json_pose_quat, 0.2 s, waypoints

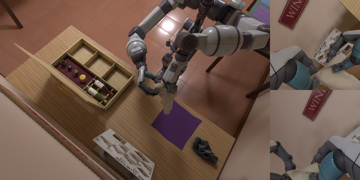R 884 93 1297, 2 100 -1, 100 -2 0, 18, tips 22 37 153, 30 75 155, 6 76 155. L 853 154 1355, 1 39 -92, -100 2 0, 0, tips 22 -50 152, 30 -69 154, 6 -68 153. Base. Camera 1327 168 2197, -37 -18 -91, -59 81 8
{"right": {"position": [0.884, 0.093, 1.297], "rotation": [0.493, -0.506, -0.498, -0.503], "gripper": 0.018, "thumb": [0.022, 0.037, 0.153], "index": [0.030, 0.075, 0.155], "middle": [0.006, 0.076, 0.155]}, "left": {"position": [0.853, 0.154, 1.355], "rotation": [0.143, -0.686, 0.699, 0.140], "gripper": 0.000, "thumb": [0.022, -0.050, 0.152], "index": [0.030, -0.069, 0.154], "middle": [0.006, -0.068, 0.153]}, "base": [0.000, 0.000, 0.000]}

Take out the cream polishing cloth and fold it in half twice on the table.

{"right": {"position": [0.881, 0.088, 1.305], "rotation": [0.494, -0.506, -0.498, -0.503], "gripper": 0.013, "thumb": [0.022, 0.041, 0.153], "index": [0.030, 0.074, 0.155], "middle": [0.006, 0.073, 0.155]}, "left": {"position": [0.853, 0.155, 1.354], "rotation": [0.122, -0.690, 0.703, 0.119], "thumb": [0.023, -0.059, 0.149], "index": [0.030, -0.061, 0.151], "middle": [0.006, -0.067, 0.153]}}
